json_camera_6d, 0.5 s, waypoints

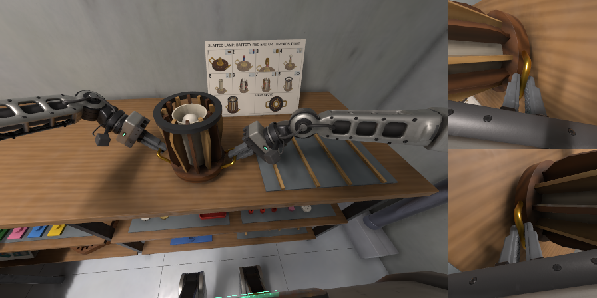R 32 19 467, -73 38 56, -67 -56 -49, 10. L -199 -4 489, 73 52 44, -67 43 61, 10. Base. Head -5 48. Camera 426, 0 -67 -74
{"right": {"position": [0.032, 0.019, 0.467], "rotation": [-0.125, 0.738, -0.663, -0.670, -0.556, -0.492], "gripper": 0.010}, "left": {"position": [-0.199, -0.004, 0.489], "rotation": [-0.130, 0.735, -0.666, -0.669, 0.431, 0.606], "gripper": 0.010}, "base": [0.000, 0.000, 0.000], "head": [-0.088, 0.836]}

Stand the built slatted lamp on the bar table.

{"right": {"position": [0.032, 0.008, 0.456], "rotation": [-0.126, 0.739, -0.662, -0.664, -0.558, -0.497], "gripper": 0.000}, "left": {"position": [-0.199, -0.014, 0.479], "rotation": [-0.129, 0.737, -0.664, -0.666, 0.432, 0.608], "gripper": 0.000}, "base": [0.000, 0.000, 0.000], "head": [-0.088, 0.835]}
